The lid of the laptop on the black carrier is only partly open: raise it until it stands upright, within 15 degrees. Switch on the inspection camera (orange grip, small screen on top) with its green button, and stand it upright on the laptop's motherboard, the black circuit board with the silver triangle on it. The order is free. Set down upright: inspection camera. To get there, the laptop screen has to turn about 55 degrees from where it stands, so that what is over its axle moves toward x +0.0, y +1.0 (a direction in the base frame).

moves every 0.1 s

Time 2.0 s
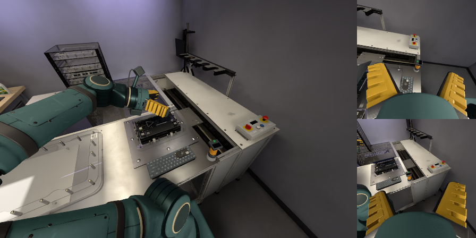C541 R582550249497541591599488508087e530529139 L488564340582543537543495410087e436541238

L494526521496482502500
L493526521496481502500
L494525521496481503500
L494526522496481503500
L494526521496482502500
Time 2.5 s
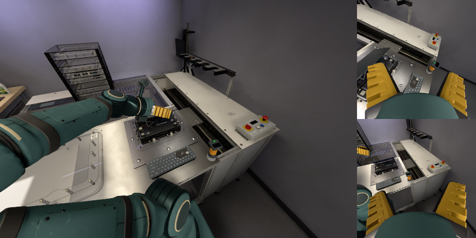C541 R582550249497541591599488508087e530529138 L484578352564550559571491431087e444534241

L494526521496481502500
L494526521496481502500
L494526521496481502500
L494526521495482503500
L494526522495481503500
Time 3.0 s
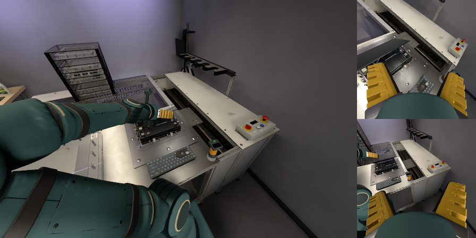C541 R582550249497541591599488508087e531529139 L481593364538558572591490460087e449527253

L494526522496481502500
L494525521496482502500
L494525521496482503500
L494526521496481503500e511493543
L495526521496481502500e517493545
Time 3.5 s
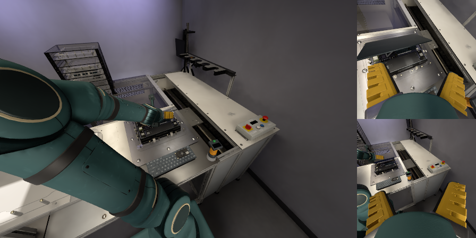C541 R582550249497541591599488508087e530529138 L477607375509565576600492495087e452523273

L495525522496482502500
L494525522496482502500
L494526521496481503500
L495526521496481503500
L496524520496483502500
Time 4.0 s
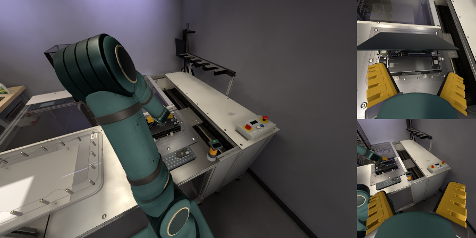C541 R582550249497541591599488508087e530529138 L474621387481570569596497529087e469521299

L496522518497485502500
L496517513498488501500
L498511509498492501500
L499506505499496501500
hold
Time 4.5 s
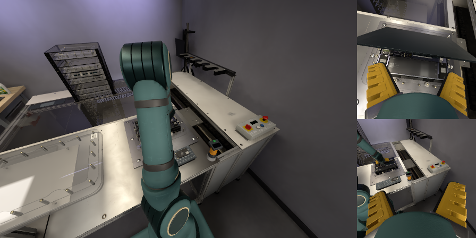C541 R582550249497541591599488508087e530529138 L473628393469572562590500544087e486524314

hold
L496509507
L492519515
L490524519
L489522518e504517526
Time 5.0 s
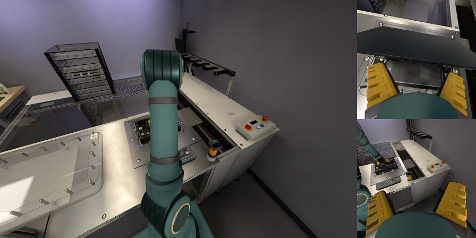C541 R582550249497542591599488508087e530529138 L469636399469572562590500544087e492529322

L490510515e494510514
L491496513e493503504
L494485513e496497496
L494478514e500495493
L491475519501500500500
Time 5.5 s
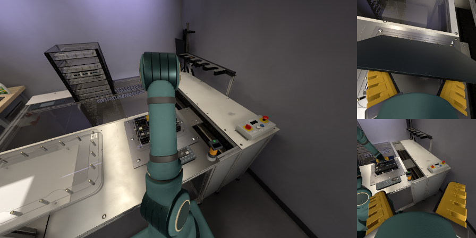C541 R582550249497541591599488508087e531529138 L465631407469572563590500544087e491530325

L488474524
L486476528
L485479531501500500500
L484482533
L483486534501500501500
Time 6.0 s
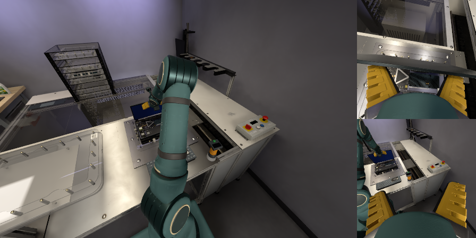C541 R582550249497541591599488508087e530529139 L457620423469571563590500544087e502535330

L483490534
L483494532501500501500
L487497525
L491499517
L495499509
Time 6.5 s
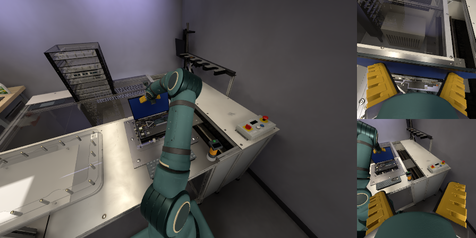C541 R582550249497541591599488508087e530529138 L450617437468570564590500544087e508547341

hold
hold
hold
hold
L500501501e504503501
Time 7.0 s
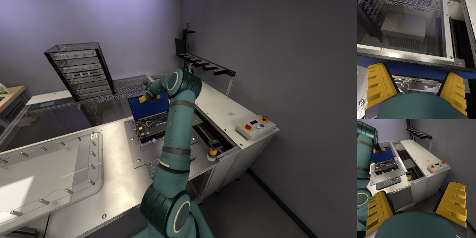C541 R582550249497541591599488508087e530529139 L450617437468570564590500544087e507547342

Le511508504
Le517512506
Le519515506
L500500500e519517507
Le520520507
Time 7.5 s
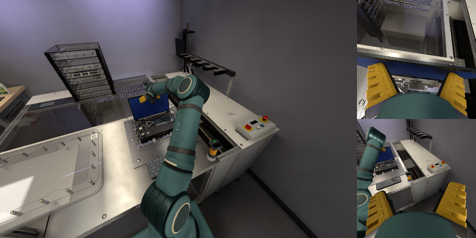C541 R582550249497541591599488508087e530529138 L450617437468570564590500544087e516554344

Le520522508
Le519525508
Le517526508
L508501494e519515500
L518501485e522498489
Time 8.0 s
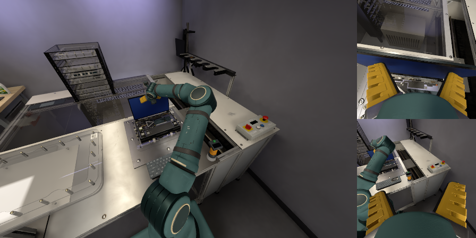C541 R582550249497542591599488508087e531529138 L453617435469570564590500544087e526565347

L529501475499501500500e527487480
L535500469499502499500e530484474
L540502466498502499500
L541503466
L540502466498501500500e531488466
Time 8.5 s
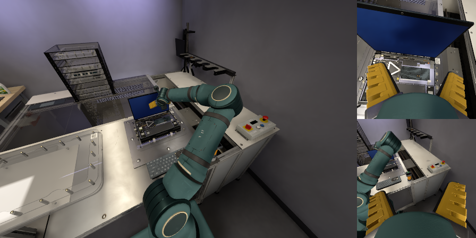C541 R582550249497542591599488508087e531529139 L473618418471571564591500542087e542557333

L540502465498501500500e530491465
L539502466498501499500e528492463
L539502467498502499500e526494462
L540503466498502499500e526496459
L541502465498501500500e524497457
